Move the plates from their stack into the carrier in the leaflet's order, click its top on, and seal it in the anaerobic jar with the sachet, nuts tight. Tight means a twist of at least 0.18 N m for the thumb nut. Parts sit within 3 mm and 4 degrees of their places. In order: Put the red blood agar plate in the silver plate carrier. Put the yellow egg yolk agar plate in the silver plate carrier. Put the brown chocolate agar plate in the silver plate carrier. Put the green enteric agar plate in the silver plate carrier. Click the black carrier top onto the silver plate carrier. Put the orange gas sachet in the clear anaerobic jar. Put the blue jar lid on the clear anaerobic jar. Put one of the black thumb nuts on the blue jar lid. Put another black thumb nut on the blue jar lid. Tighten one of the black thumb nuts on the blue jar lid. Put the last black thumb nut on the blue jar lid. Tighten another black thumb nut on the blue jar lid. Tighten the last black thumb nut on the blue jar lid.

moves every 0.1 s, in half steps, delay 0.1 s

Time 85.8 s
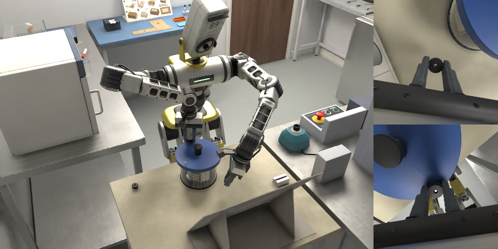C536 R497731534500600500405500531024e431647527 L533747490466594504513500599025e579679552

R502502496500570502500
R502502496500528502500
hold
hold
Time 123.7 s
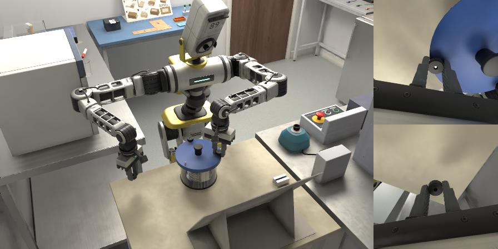C536 R440748499500600500452500412025e388687550 L527731512500600499413501550024e585677554

R508494501500488500500 L498500502502502500521
R518488500500472500500
R534480497500448500500
R549472496500426500500
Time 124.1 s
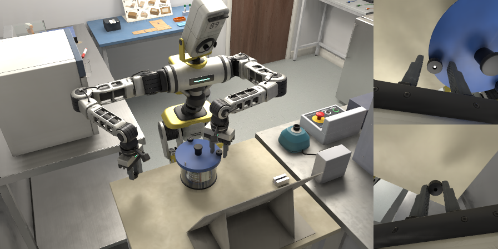C536 R442746499500600500465500406025e390685547 L526731512500600500414500551045e585677554

R556466497500414500500
R558464499500408500500 L502498500
R558464497500406500500 L500488498
R558466497500406500500e536470461 L504476498
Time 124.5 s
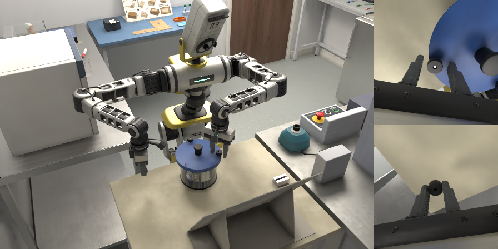C536 R455739499500600499529499404025e396680539 L526731512500600500414500551045e585676554

R560468498502408500500e538468461 L518458504500492500500
R562466498500408500500e540470463 L535446509498484500540
R562466500500406500500e541474466 L561458518498474500540
R560464498500406500500e543476468 L582478522500468500540e569484538
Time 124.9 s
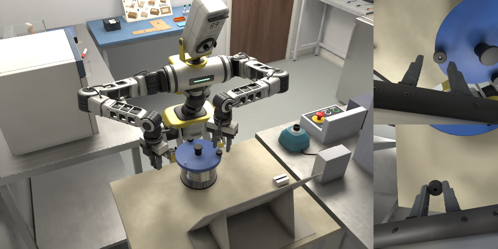C536 R468732499500600500584500445025e405674531 L532721514500600499410501544070e591672558

R560466498500408500500e545478468 L588492522502466500526e570492543
R560466498500408500500e547478470 L580498521502470500500e562498542
R558466497500406500500e549480472 L559502515500478500500
R558466497500406500500e549482472 L537500509500486500500
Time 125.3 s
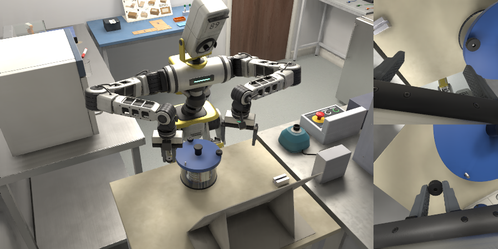C536 R481724498500600500599500512025e415669525 L549720519500600500402500521110e604671567

R556468497500410500500e549484474 L516500503
R551474495500418500500e546488480
R534492497500442500500e531498487 L500502500
R520508500500468498500e515504491
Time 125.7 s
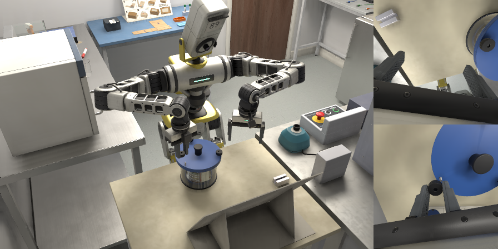C536 R492718498500600500573500568025e424667520 L553720519500600500402500517110e606671568

R508510501500486498500
R502504500500496500500
hold
hold
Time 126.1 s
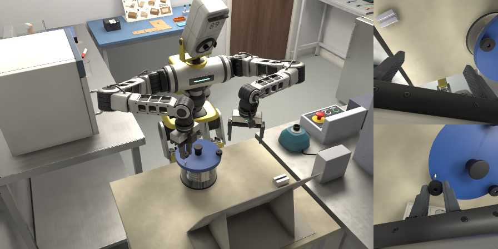C536 R494719498500600500566500575025e425667520 L553720519500600500402500517110e606671568

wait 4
R498498500
hold
hold
hold
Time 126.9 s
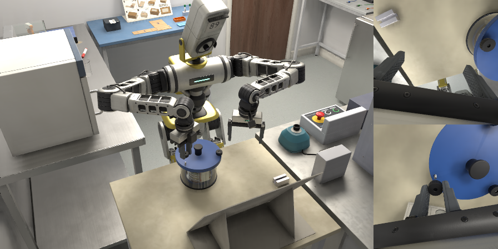C536 R493719498500600500566500575025e425667520 L553720519500600500402500517110e606671568

R500506500500488500500
R500514502500478500500
R498520502500470500500
R498524500500468500500
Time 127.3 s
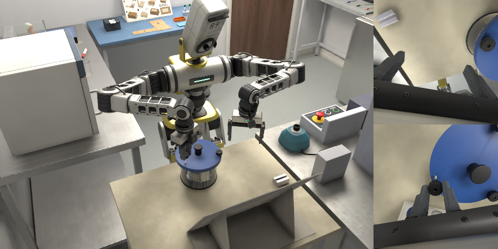C536 R493722498500600500555500583025e424669519 L553720519500600500402500518110e606671568

R498528500500478500500
R500532500
R500528502
R500524502500508500500
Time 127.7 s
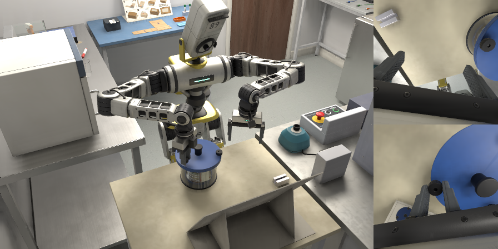C536 R493728498500600500547500588025e424672519 L553720519500600500402500518110e606671568

R500512500500550500500
R498506500500594500500e500490502
R498504502500616500500e500486504
R498504502500620500500e500488504
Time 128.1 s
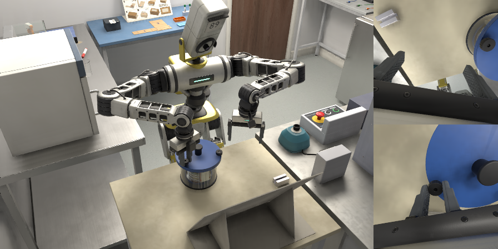C536 R493729498500600499587500549025e424670519 L553720519500600500402500518110e606671568

R498504502502622500500e502492502
R500504504502622500500e502490502
R500504502500622500500e502490502
R500504502500620500500e502490502
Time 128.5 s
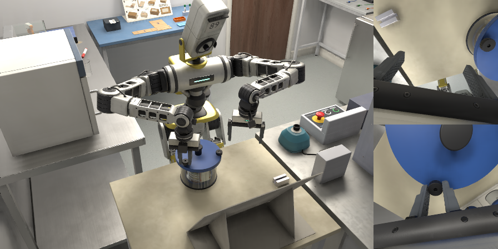C536 R493729498500600499593500463024e424668520 L552720519500600500402500518110e606671568

R500504502500620500500e502490502
R500504502500622500500e502490502 L500500500
R500504502500622498500e502488504
R500504500500622498500e502488504
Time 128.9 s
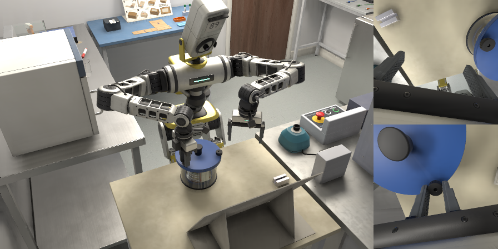C536 R493729498500600499530500405024e424666520 L552720520500600500402500517110e606671568

R502504500500622500500e504488502
R502504500500622500500e506488503
R502504498500622500500e504486502
R502504498500622500500e506486503
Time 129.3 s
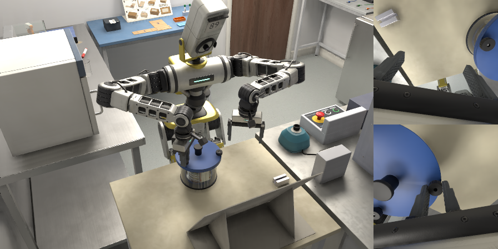C536 R493729499500600500444500417024e425663521 L552720520500600500402500518110e606671568

R502504498500622500500e506484505
R500502498500622500500e506486505
R500504498500622500500e506484505
R500504498498620500500
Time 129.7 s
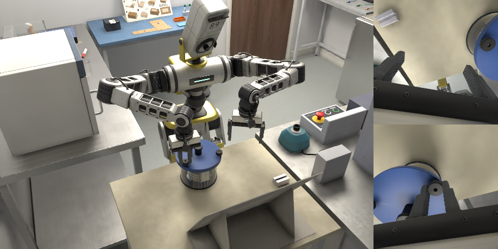C536 R493729499500600501400500491024e426660522 L553720520500600500402500517110e606671568

R500504498498620500500
R498504498500622500500
R498504498500622500500e504496500
R498504498500622500500e502498500
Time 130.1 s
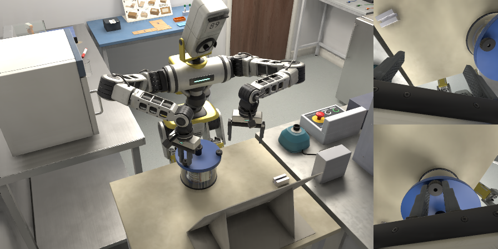C536 R493729498500600500430500572024e427657523 L553720520500600500402500517110e606671568

R496504498500622500500e506490503
R496504500500614500500e508484505
R496504500502574500500
hold
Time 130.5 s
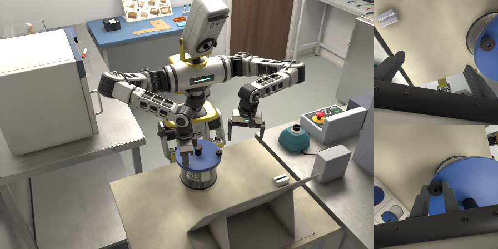C536 R493729498501600500497500600024e428655524 L553720519500600500402500518110e606671568

hold
hold
R498504500500502502515
R498504500500502502512
hold
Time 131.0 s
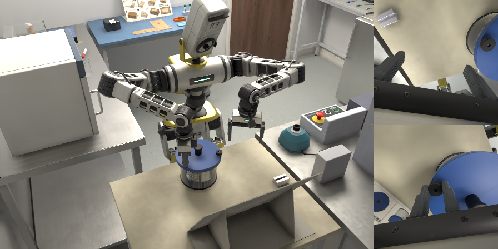C536 R493730498500600500500500600039e428655524 L552720519500600500402500518110e606671568

hold
R500500502500472500500
R500498500500426500500
R500498500500392500500
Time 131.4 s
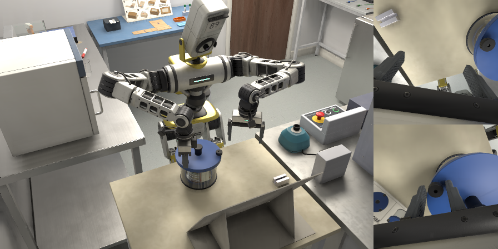C536 R493730498500600500485500599036e428656523 L553720519500600500402500517110e606671568

R500500500500382500500
R498502500500380500500e494516495
R498500500500380500500e496512498
R500500500500380500500
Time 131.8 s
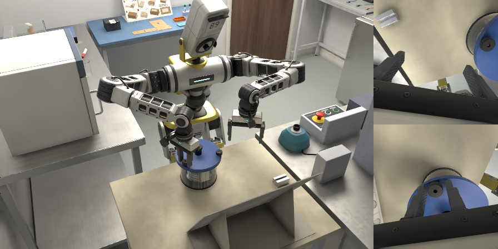C536 R493730498500600500415500552036e426660522 L552720519500600500402500517110e606671568

R500500500500380500500
R500500500500380500500
R500500500500380500500e498512496
R500500500500380500500e498508496
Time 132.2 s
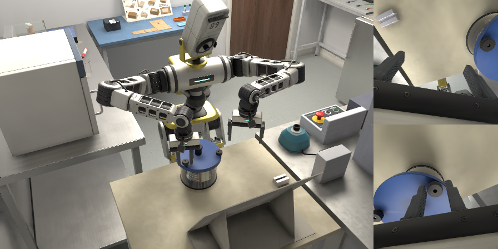C536 R493730498500600500406500466036e425664521 L552720519500600500402500517110e606671568

R502500500500380500500e498510496
R500500500500380500500e498514498
R500500500500380500500e498514498
R500498500500380500500e498512498
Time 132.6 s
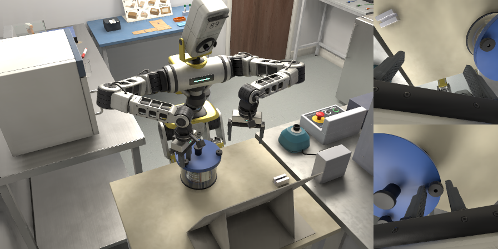C536 R493730498500600500467500405036e424666520 L553720519500600500402500517110e606671568

R500498500500380500500e498510496
R500500502500382500500e498512496
R500500500500382500500e498512498
R500500500500380500500e498512498
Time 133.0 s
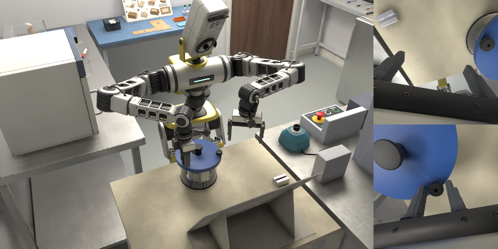C536 R493729499500600499553499415036e424669520 L552720519500600500402500518110e606671568

R500500500500380500500e498510498
R500500500500380500500e498510498
R500502500500380502500e500510498
R500500500500380502500e500510496
